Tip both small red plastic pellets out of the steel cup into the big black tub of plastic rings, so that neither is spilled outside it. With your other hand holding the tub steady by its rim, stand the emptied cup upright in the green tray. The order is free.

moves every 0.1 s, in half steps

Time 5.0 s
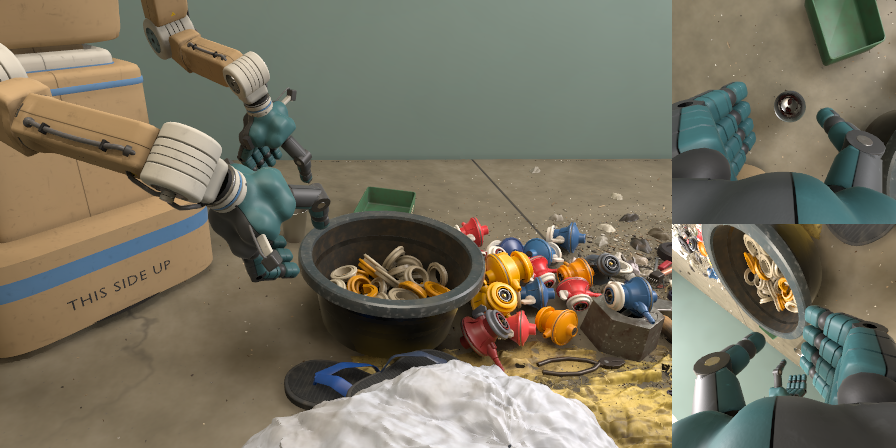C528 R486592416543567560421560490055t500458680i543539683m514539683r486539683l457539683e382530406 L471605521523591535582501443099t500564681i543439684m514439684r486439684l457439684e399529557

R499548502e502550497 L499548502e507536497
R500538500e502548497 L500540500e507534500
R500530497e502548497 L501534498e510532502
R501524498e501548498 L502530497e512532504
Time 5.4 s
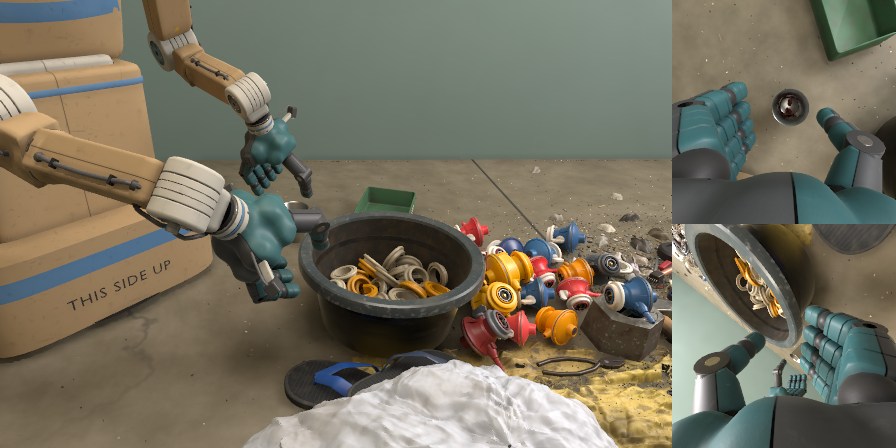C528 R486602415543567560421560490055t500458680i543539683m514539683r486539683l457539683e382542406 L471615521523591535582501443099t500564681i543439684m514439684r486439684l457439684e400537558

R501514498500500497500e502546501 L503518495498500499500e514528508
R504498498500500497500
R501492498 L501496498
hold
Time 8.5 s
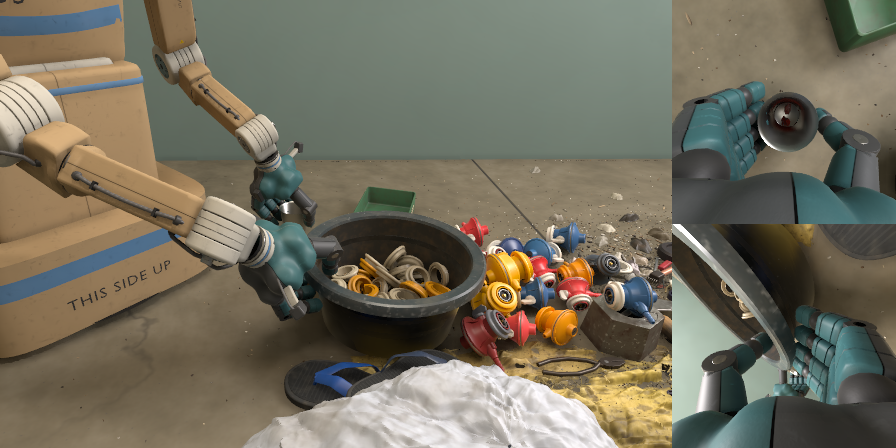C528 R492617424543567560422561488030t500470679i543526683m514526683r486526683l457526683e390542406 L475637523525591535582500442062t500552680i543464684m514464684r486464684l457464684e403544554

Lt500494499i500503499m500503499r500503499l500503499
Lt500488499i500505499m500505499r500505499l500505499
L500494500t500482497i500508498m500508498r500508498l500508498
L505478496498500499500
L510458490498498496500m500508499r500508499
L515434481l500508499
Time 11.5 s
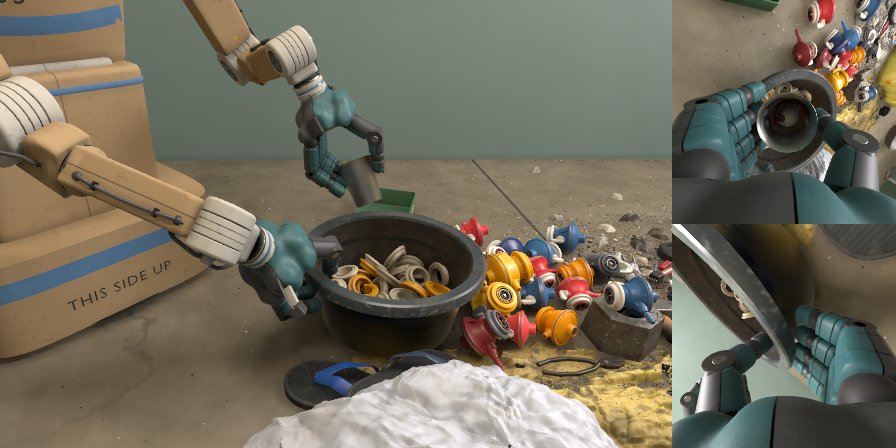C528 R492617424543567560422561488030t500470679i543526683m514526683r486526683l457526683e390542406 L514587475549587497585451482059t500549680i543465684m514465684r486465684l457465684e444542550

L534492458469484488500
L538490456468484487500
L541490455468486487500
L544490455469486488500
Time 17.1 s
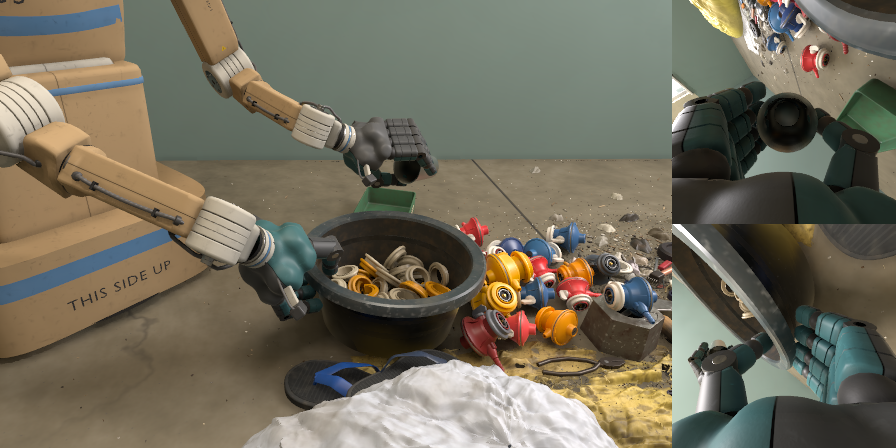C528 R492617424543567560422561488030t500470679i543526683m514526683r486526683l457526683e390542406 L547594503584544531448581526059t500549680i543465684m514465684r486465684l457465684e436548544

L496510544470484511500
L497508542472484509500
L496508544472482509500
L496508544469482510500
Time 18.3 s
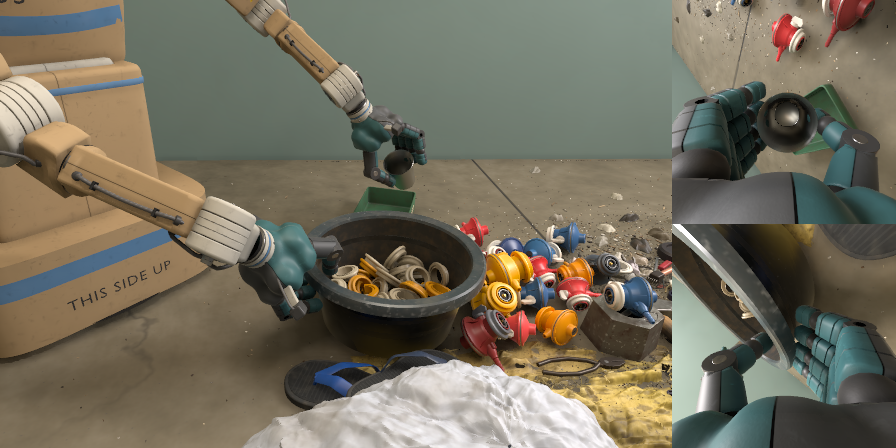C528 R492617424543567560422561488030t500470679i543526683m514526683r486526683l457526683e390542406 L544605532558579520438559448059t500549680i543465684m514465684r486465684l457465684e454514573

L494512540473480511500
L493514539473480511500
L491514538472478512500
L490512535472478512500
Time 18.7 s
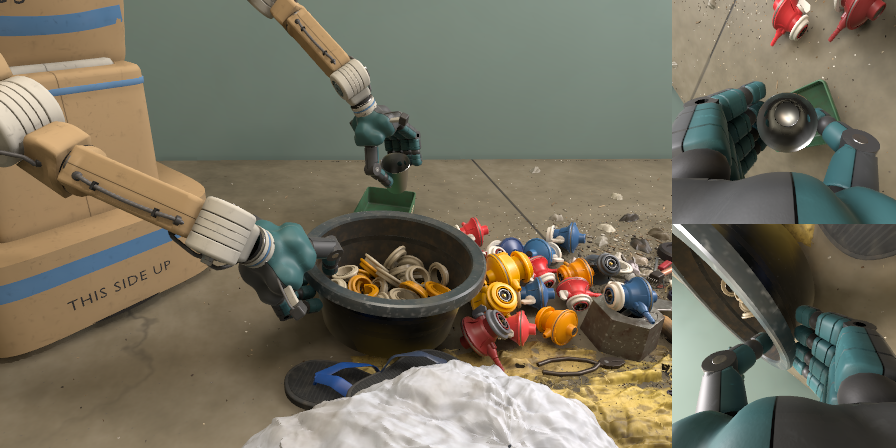C528 R492617424543567560422561488030t500470679i543526683m514526683r486526683l457526683e390542406 L543609541548587511445540427059t500549680i543465684m514465684r486465684l457465684e457504577

L490512532473480511500
L488512531473480511500
L488514531473480508500
L491512528474482506500
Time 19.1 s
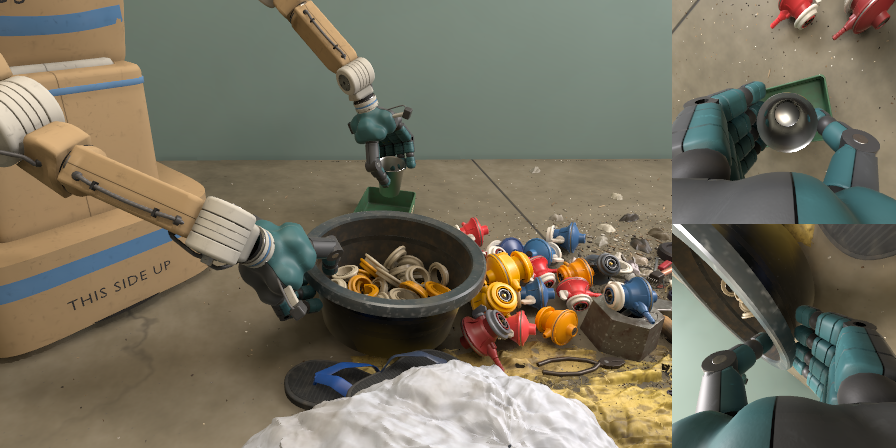C528 R492617424543567560422561488030t500470679i543526683m514526683r486526683l457526683e390542406 L541613547541591498455519413059t500549680i543465684m514465684r486465684l457465684e457498579

L490512525475484504500
L491508520480486501500
L492506519486488500500
L494504513490492500500
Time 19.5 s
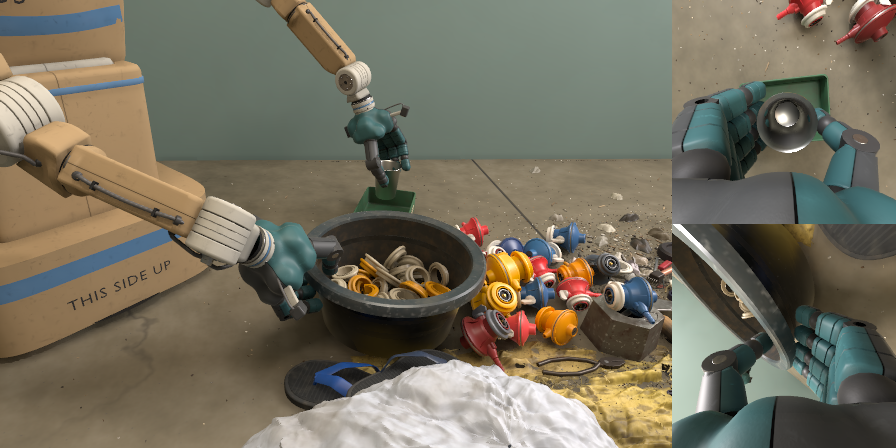C528 R492617424543567560422561488030t500470679i543526683m514526683r486526683l457526683e390542406 L540616552540591489464504407059t500549680i543465684m514465684r486465684l457465684e455498580

L495502507493496500500
L497498505
hold
hold
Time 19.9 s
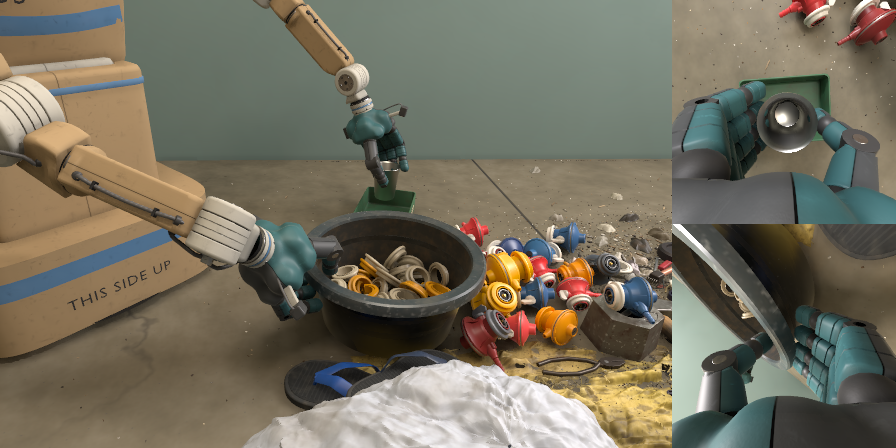C528 R492617424543567560422561488030t500470679i543526683m514526683r486526683l457526683e390542406 L539617553540591486467500406059t500549680i543465684m514465684r486465684l457465684e454499581

L498494499500498500500
hold
hold
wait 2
L498494499
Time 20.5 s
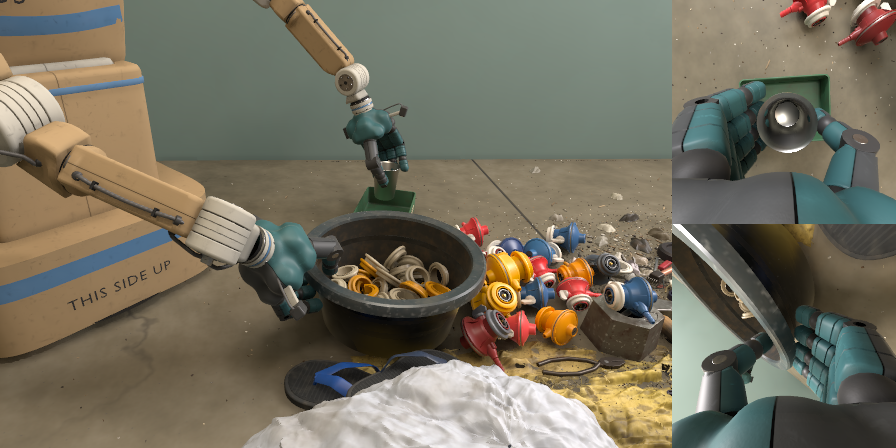C528 R492617424543567560422561488030t500470679i543526683m514526683r486526683l457526683e390542406 L539617553540591486468500405059t500549680i543465684m514465684r486465684l457465684e454499581

L497494498
L497494498
hold
hold
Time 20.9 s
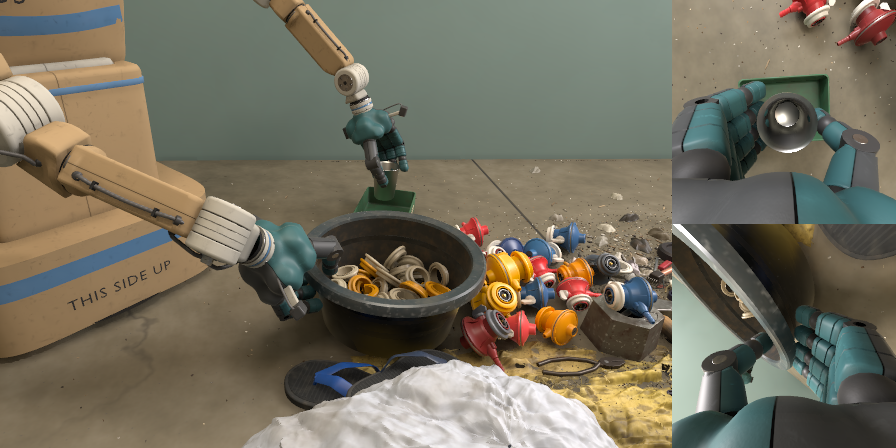C528 R492617424543567560422561488030t500470679i543526683m514526683r486526683l457526683e390542406 L539617553540591486468500405059t500549680i543465684m514465684r486465684l457465684e454499581

L503510500
L507528500
L507546500
L504554501498500499500
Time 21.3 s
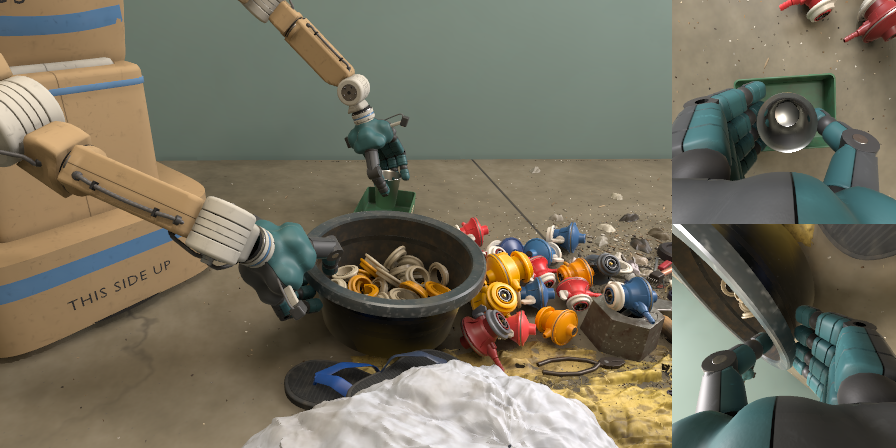C528 R492617424543567560422561488030t500470679i543526683m514526683r486526683l457526683e390542406 L540626553539591486467499406059t500549680i543465684m514465684r486465684l457465684e453507577

L503552500
L500542500501500498500
L500528500
L499518502
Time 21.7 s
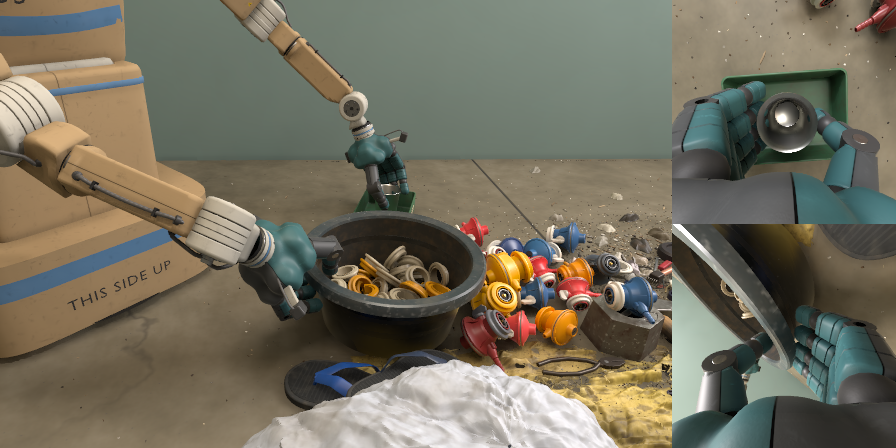C528 R492617424543567560422561488030t500470679i543526683m514526683r486526683l457526683e390542406 L540635553540591485467499406059t500549680i543465684m514465684r486465684l457465684e452518571

L499508502
L496504502
hold
L499504502
hold
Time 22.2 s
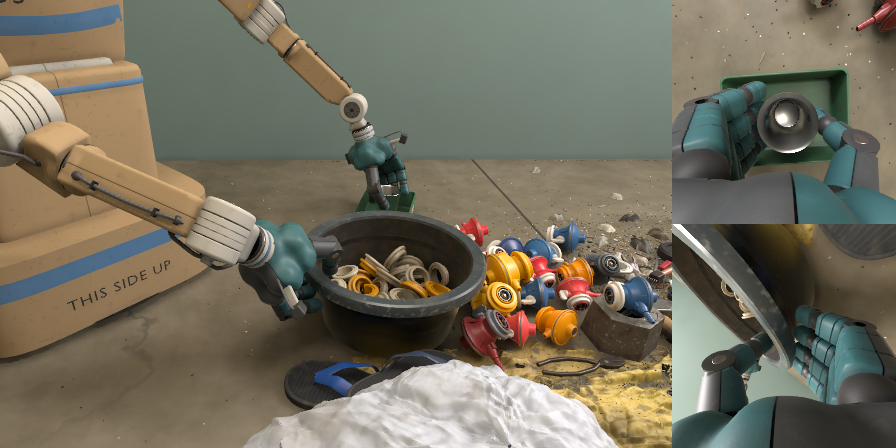C528 R492617424543567560422561488030t500470679i543526683m514526683r486526683l457526683e390542406 L541636553540591486467500406059t500550680i543466683m514466683r486465683l457466683e452520570

hold
Lt500488499i500505499m500506499r500506499l500505499
L496500502t500496500i500502500m500502500r500502500l500502500
L496498502t500501500i500499500m500499500r500499500l500499500
L499496502t500501500i500498500m500498500r500498500l500498500
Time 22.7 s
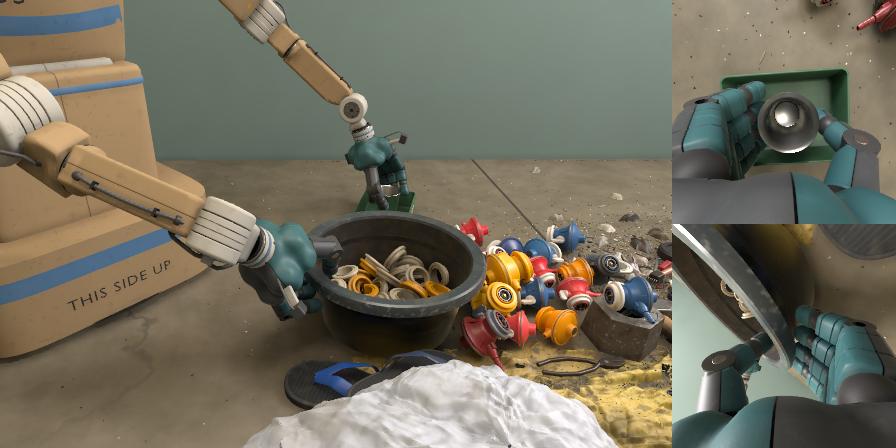C528 R492617424543567560422561488030t500470679i543526683m514526683r486526683l457526683e390542406 L540636553540591486467500406062t500552680i543465683m514465683r486465683l457465683e452520570

L499492502t500501500i500498500m500498500r500498500l500498500
L500484500t500502500i500497500m500497500r500497500l500497500
L498476499t500505500i500493500m500493500r500492500l500493500
L498466499t500512500i500484500m500484500r500482500l500484500
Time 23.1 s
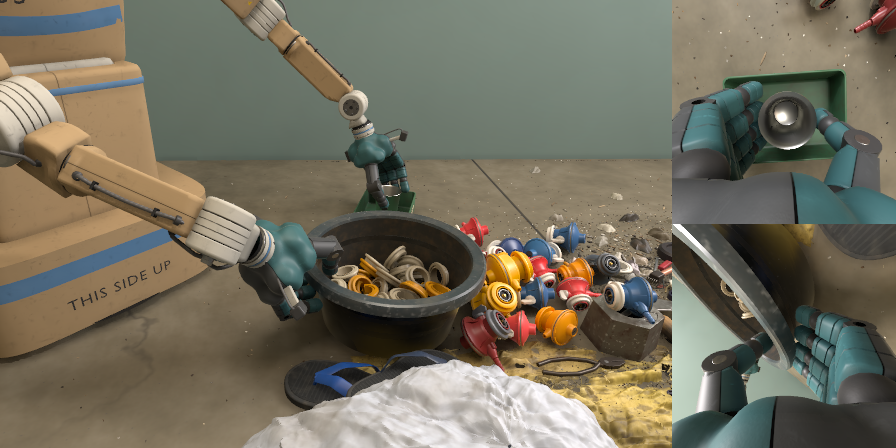C528 R492617424543567560422561488030t500470679i543526683m514526683r486526683l457526683e390542406 L540633553540591486467500405070t500554680i543459684m514459684r486459684l457459684e452518572

L497450500i500484500m500484500l500484500
L498434499t500506500
L496418499t500501500
L492410501t500498500
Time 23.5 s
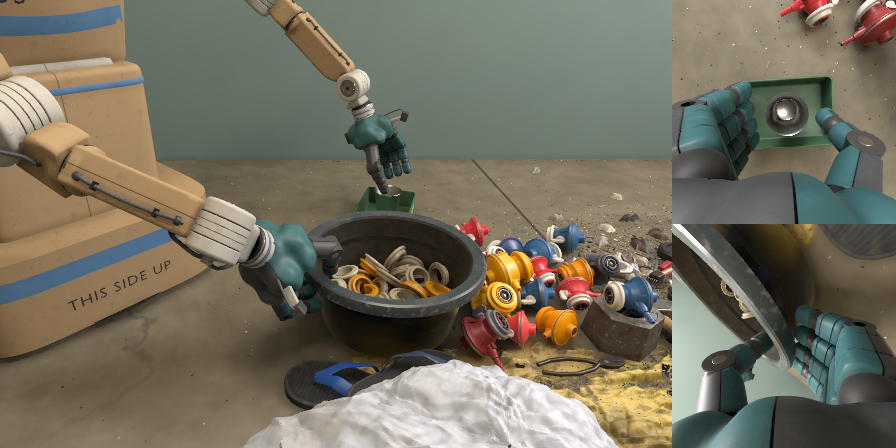C528 R492617424543567560422561488030t500470679i543526683m514526683r486526683l457526683e390542406 L540618553540590486467500405090t500562680i543446684m514446684r486446684l457446684e453504579

L490416500t500496500
L490434500
L493462500
hold
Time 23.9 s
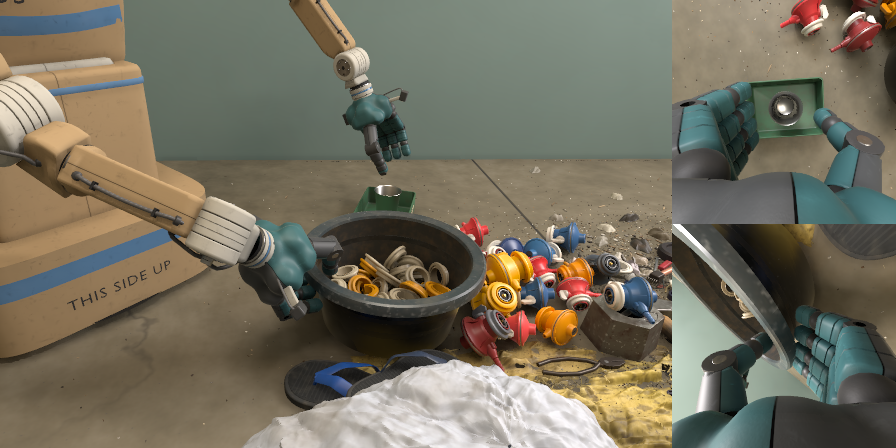C528 R492617424543567560422561488030t500470679i543526683m514526683r486526683l457526683e390542406 L539607553540590486467500406088t500559680i543445683m514445683r486445683l457445683e458486582

L498494499
hold
Rt500510498i500495499m500495499r500494498l500494498
Rt500503500i500498500m500498500r500498500l500498500
Rt500499500i500501500m500501500r500501500l500501500
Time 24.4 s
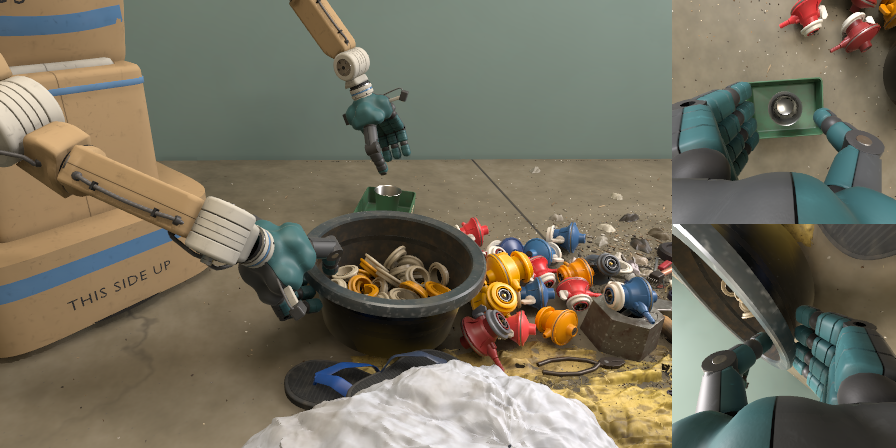C528 R492617424543567560422561488032t500469680i543527683m514527683r486527683l457527683e390542406 L539607553540590485467499406087t500558680i543445683m514445683r486445683l457445683e458485582

Rt500499500i500501500m500501500r500501500l500501500
Rt500498500i500502500m500502500r500502500l500502500
Ri500502500m500502500r500502500l500502500
Rt500494500i500506500m500506500r500507500l500507500
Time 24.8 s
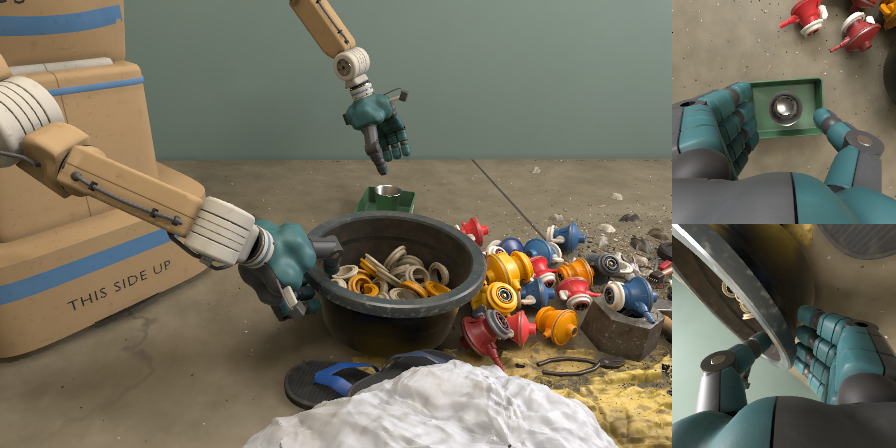C528 R492617424544567560422561489036t500467680i543530684m514530684r486530684l457530684e389543406 L539607553540590485467499406087t500558680i543445683m514445683r486445683l457445683e458485582

Rt500488500i500511500m500511500r500512500l500513500
Rt500485500i500514500m500514500r500515500l500516500
Ri500511500m500511500r500511500
Rl500506500
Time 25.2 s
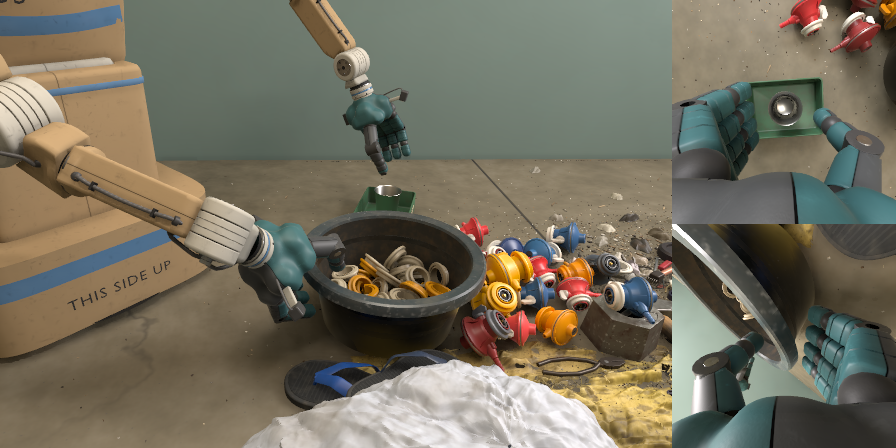C528 R493617424544567560422561489063t500455680i543544684m514544684r486544684l457544684e389543407 L539607553540590485467499406087t500558680i543445683m514445683r486445683l457445683e458485582

hold
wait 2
R497494500
R496494499
R491492499
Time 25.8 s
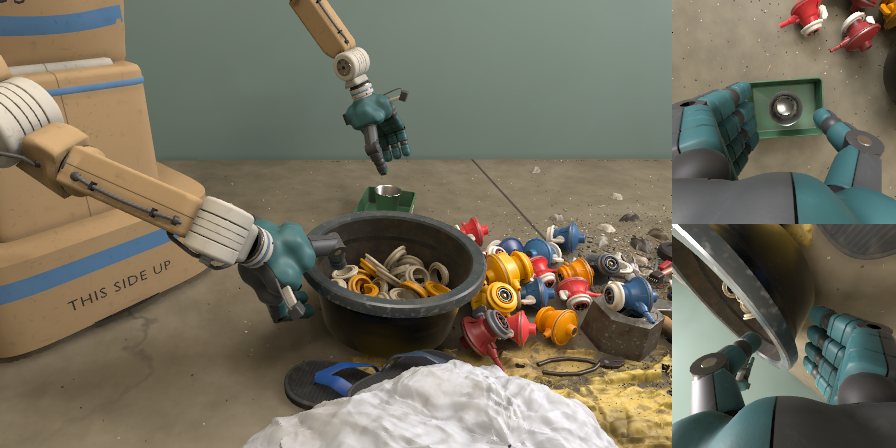C528 R492617424544567560422561489067t500452680i543545684m514545684r486545684l457545684e389543407 L539607553540590485467499406087t500558680i543445683m514445683r486445683l457445683e458485582

R485490494
R476484488
R458472480
R442458474
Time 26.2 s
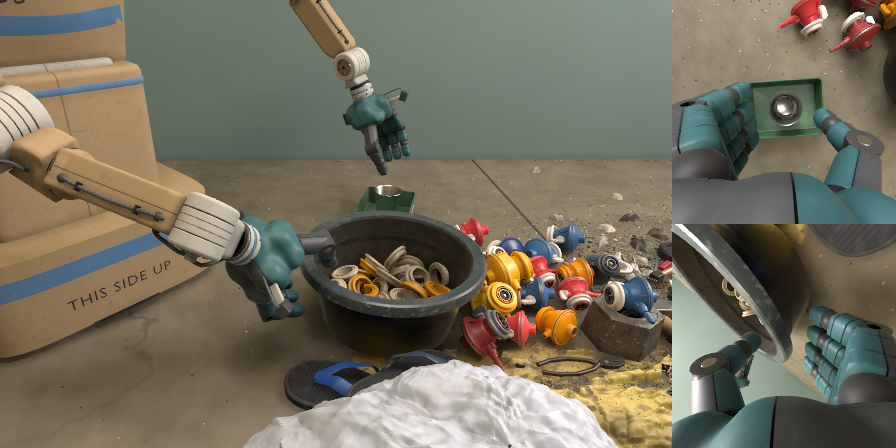C528 R487614421544567559421561489067t500452680i543545684m514545684r486545684l457545684e382547409 L539607553540590485467499406087t500558680i543445683m514445683r486445683l457445683e458485582

R439446475
R447440478
R463444484
R474452489
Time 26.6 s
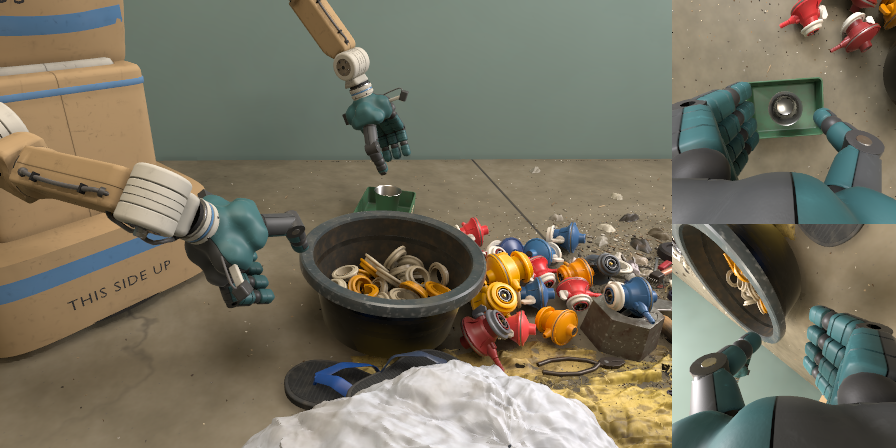C528 R476602416545567559422561490067t500452680i543545684m514545684r486545684l457545684e372552413 L539607553540590485467499406087t500558680i543445683m514445683r486445683l457445683e458486582

R483462496
R491472499
R497484500
hold
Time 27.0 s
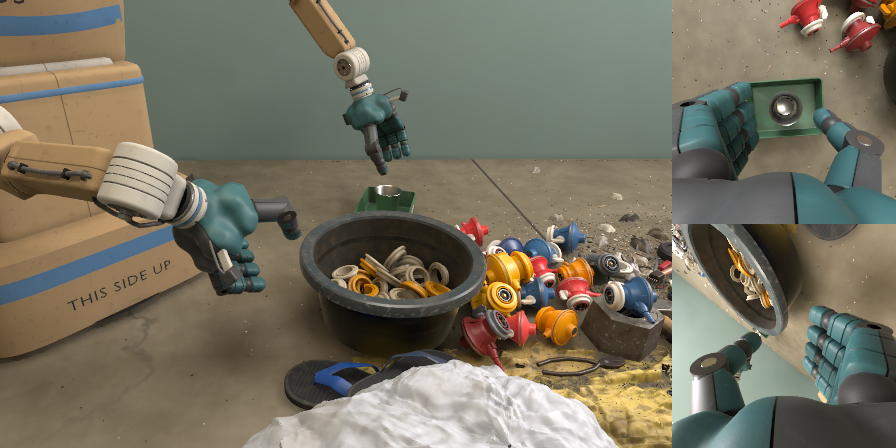C528 R473597415544567559421561490067t500452680i543545684m514545684r486545684l457545684e370553414 L539607553540590485467499406087t500558680i543445683m514445683r486445683l457445683e458486582

hold
hold
R498496499
hold
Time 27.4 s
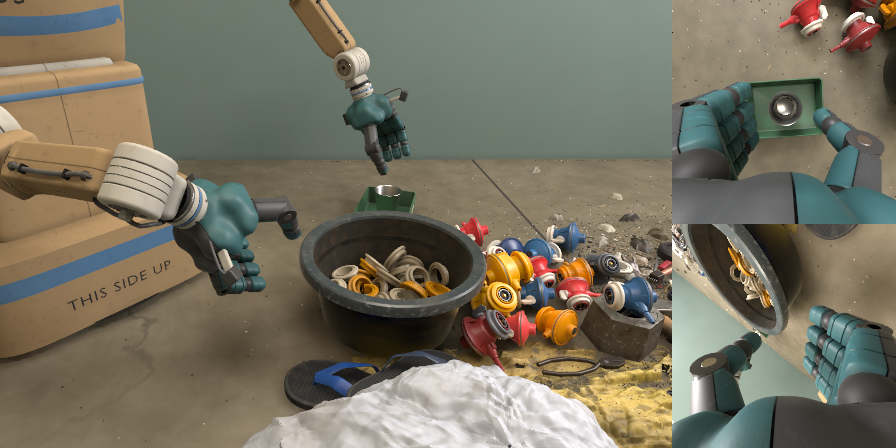C528 R473597415544567560421561490067t500452680i543545684m514545684r486545684l457545684e370553413 L539607553540590485467499406087t500558680i543445683m514445683r486445683l457445683e458486582

hold
hold
hold
hold
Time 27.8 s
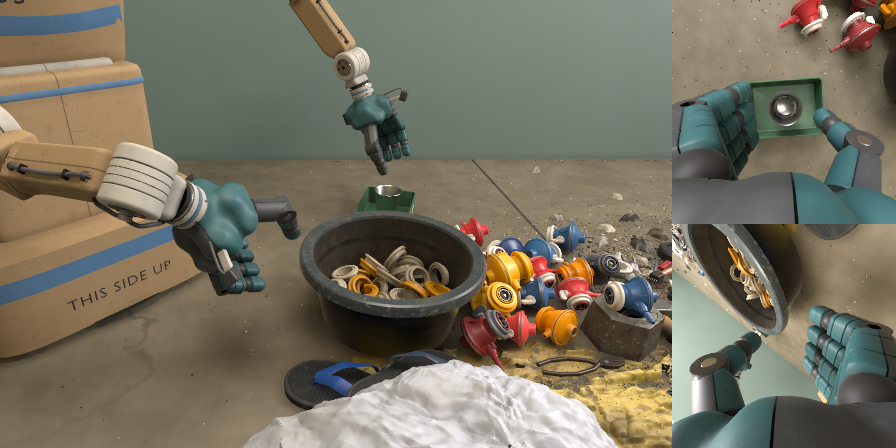C528 R473597415544567560421561490067t500452680i543545684m514545684r486545684l457545684e370553413 L539607553540590485467499406087t500558680i543445683m514445683r486445683l457445683e458486582

done
